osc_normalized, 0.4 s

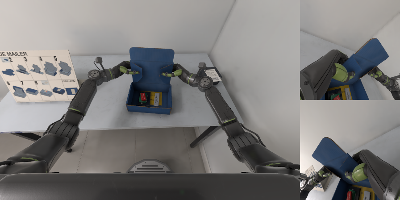R 589 -77 983, 4 98 -18, 100 -4 0, 17, tips 15 31 124, 21 64 125, 4 63 125, -13 67 122, -28 61 109. L 602 69 983, -11 -98 -18, -99 12 0, 17, tips 15 -31 124, 21 -62 125, 4 -62 125, -13 -66 122, -28 -59 109. Base. Head 0 55. Camera 96 0 1419, 57 0 -82, 0 -100 0

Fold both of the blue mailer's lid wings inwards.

[0.047, -0.066, 0.003, 0.001, 0.002, 0.012, -0.24, 0.000, -0.155, 0.008, 0.000, 0.135, 0.007, 0.000, 0.144, 0.006, 0.000, 0.101, 0.003, -0.005, 0.152, 0.008, 0.067, 0.049, 0.004, 0.000, 0.002, -0.024, 0.55, 0.000, 0.022, 0.001, 0.001, -0.032, 0.001, 0.000, -0.025, 0.005, 0.000, -0.022, 0.000, -0.001, -0.021, 0.000, 0.000, 0.000, 0.000, 0.000, 0.000]
